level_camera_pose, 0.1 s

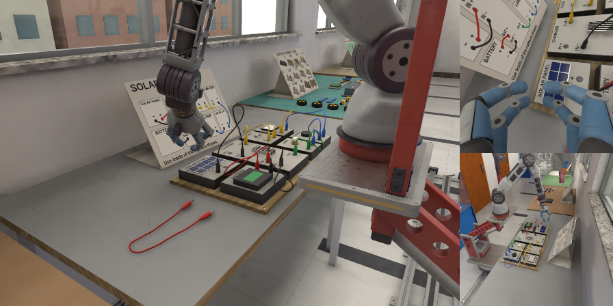R -116 316 888, -2 76 65, 93 26 -27, 22, tips 18 -20 130, 18 18 128, -18 18 147, -18 -18 147. Base. Camera 451, 0 37 93, 100 1 0
R471579472498576565593526473022t500500500i500500500m500500500r500500500 B500500500

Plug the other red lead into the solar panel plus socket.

R469582463507568573594521472022t500499500i500499500
